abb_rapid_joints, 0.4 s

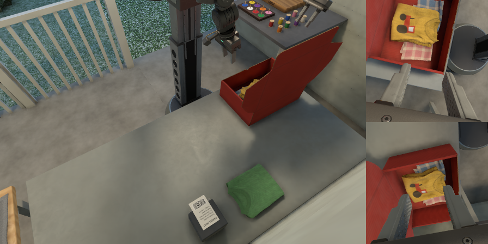R joints 109 30 -113 114 -57 12 -94, 483 -142 1171, 0 24 -97, -100 2 0, 45. L joints 115 58 -124 108 -52 26 -126, 482 320 1172, -2 -45 -89, -100 1 1, 45. Torso joints 926. Base. Camera 1047 -690 1777, -51 27 -82, 52 85 -5
T_ROB_R: MoveAbsJ [109.5,29.8,-112.7,114.2,-57.3,11.7,-93.6], vmax, fine, tool0;
T_ROB_R: g_MoveTo 45.1;
T_ROB_L: MoveAbsJ [114.9,57.7,-124.4,108.4,-52.4,26.3,-126.2], vmax, fine, tool0;
T_ROB_L: g_MoveTo 45.0;
Set_torso [925.7];
Set_base [0.0,0.0,0.0];

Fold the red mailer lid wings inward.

T_ROB_R: MoveAbsJ [108.8,28.5,-114.1,104.1,-57.6,15.8,-101.0], vmax, fine, tool0;
T_ROB_L: MoveAbsJ [111.7,55.5,-124.0,90.9,-55.5,35.6,-139.6], vmax, fine, tool0;
